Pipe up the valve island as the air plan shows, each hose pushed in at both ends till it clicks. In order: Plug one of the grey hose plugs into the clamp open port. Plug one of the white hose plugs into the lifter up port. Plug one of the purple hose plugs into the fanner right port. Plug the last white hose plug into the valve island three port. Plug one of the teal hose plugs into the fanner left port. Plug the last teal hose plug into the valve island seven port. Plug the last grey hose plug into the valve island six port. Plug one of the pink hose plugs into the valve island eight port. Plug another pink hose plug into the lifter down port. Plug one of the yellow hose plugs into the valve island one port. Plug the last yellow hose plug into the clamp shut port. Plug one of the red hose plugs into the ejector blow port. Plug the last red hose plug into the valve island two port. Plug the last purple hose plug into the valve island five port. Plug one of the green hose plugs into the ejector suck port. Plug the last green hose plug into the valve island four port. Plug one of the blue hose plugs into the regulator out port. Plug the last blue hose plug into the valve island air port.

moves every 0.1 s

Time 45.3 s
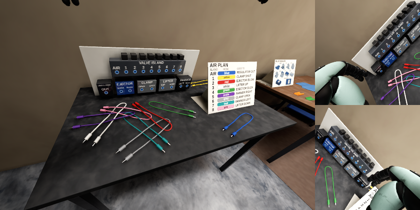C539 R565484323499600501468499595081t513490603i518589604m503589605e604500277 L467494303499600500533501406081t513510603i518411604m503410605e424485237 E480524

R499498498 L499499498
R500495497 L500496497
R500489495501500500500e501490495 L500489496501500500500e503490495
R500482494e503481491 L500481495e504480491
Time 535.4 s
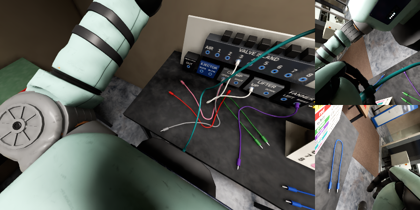C561 R616569257472594482551498414012t515522590i514557592m505537562e616499217 L567524295538592512500487599002t514473590i516453591m506462553e492515324 E530556

Lt504485492
hold
hold
hold
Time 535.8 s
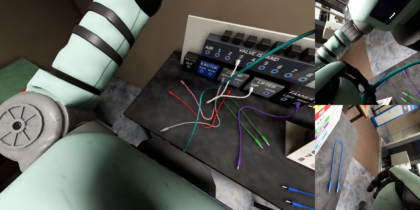C561 R616569257472594482551498414012t515522590i514557592m505537562e616499217 L567524295538592512500487599003t516473590i516453591m506462553e492515324 E530556

hold
hold
hold
hold
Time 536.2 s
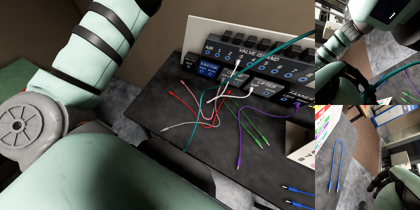C561 R616569257472594482551498414012t515522590i514557592m505537562e616499217 L567524295538592512500487599003t516473590i516453591m506462553e492515324 E530556

hold
hold
hold
hold
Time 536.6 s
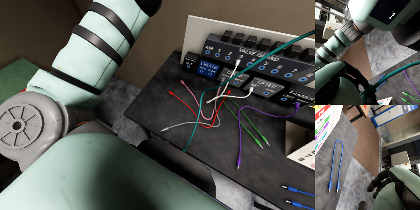C561 R616569257472594482551498414012t515522590i514557592m505537562e616499217 L567524295538592512500487599003t516473590i516453591m506462553e492515324 E530556

hold
hold
hold
hold
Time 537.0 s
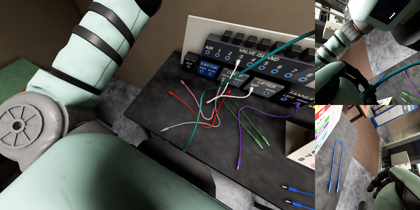C561 R616569257472594482551498414012t515522590i514557592m505537562e616499217 L567524295538592512500487599003t516473590i516453591m506462553e492515324 E530556

hold
L498494498501499500500
L497490497501498500500
L497485496501497500500
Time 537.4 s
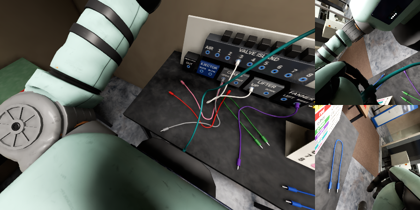C561 R616569257472594481551498414012t515522590i514557592m505537562e616499217 L566521294537592514498486599003t517473590i516453591m506462553e492513323 E530556

L497482495501496499500
L497481495501496499500
L497481495501497500500e503491492
L497480495501496500500e505493492
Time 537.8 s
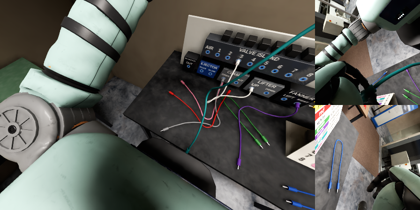C561 R616568257472594482551498414012t515522590i514557592m505537562e616499217 L566513292537591517492484598003t517473590i516453591m506462553e492508320 E530556

L497481495501496500500e504492492
L496483495501497500500
L496486495500497500500
L497488497500498500500
